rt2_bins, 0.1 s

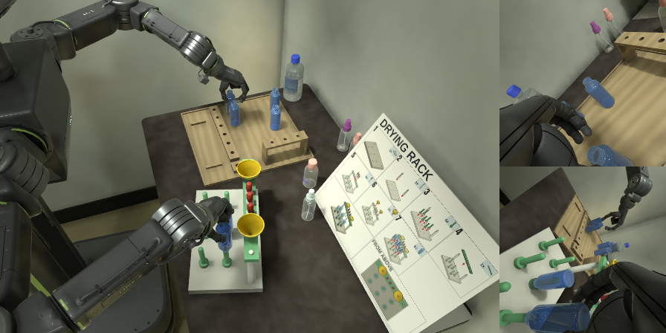R 430 -308 171, 41 -9 -91, 23 97 1, 28, tips 13 17 105, 21 57 106, 5 58 105, -9 35 51, -18 33 46. L 563 183 111, 0 0 -100, -100 5 0, 32, tips 12 -17 104, 20 -61 106, 5 -62 106, -8 -34 55, -18 -33 50. Base. Camera 383 -762 875, 15 65 -75, 97 -24 -1

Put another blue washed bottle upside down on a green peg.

0 128 128 123 128 128 128 213 128 128 128 128 128 128 128 128 128 128 128 128 128 128 128 128 128 127 128 128 128 153 128 128 128 128 128 128 128 128 128 128 128 128 128 128 128 128 128 128
